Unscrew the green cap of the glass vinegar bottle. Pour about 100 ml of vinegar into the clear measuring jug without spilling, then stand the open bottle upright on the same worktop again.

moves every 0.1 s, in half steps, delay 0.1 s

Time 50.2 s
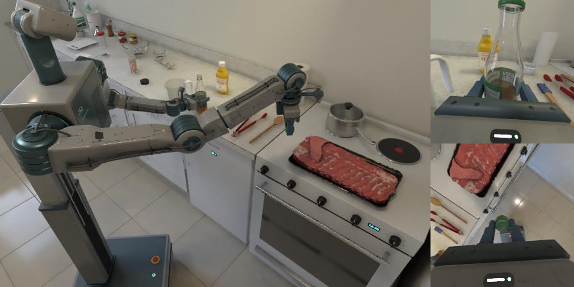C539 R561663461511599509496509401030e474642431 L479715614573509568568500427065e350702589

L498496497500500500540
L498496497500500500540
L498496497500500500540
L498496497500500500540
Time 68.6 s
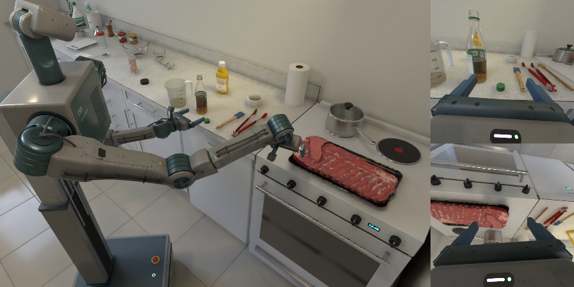C539 R565691467531584545415504552110e465676426 L469717572570509571571501429110e341727535

hold
hold
L499498498
hold
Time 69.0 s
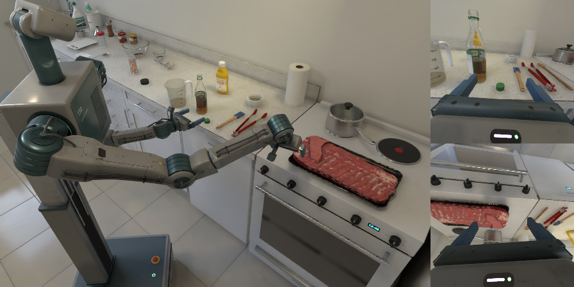C539 R565691467531584545415504552110e465676426 L469717571570509571571501429110e341727534

hold
hold
hold
hold
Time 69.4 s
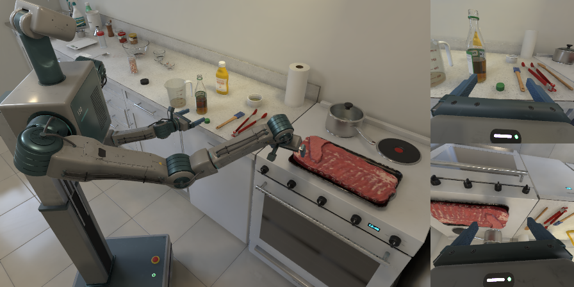C539 R565691467531584545415504552110e465676426 L470717571570509571571501429110e341727535

hold
hold
hold
hold
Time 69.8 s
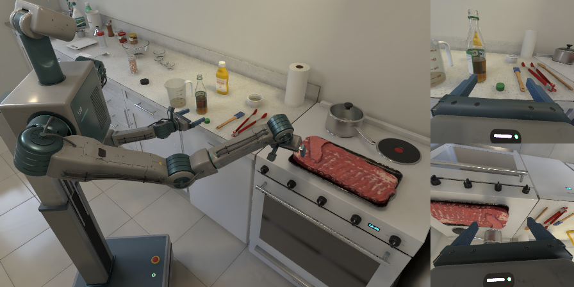C539 R565691467531584545415504552110e465676426 L470717571570509571571501429110e341727535

done
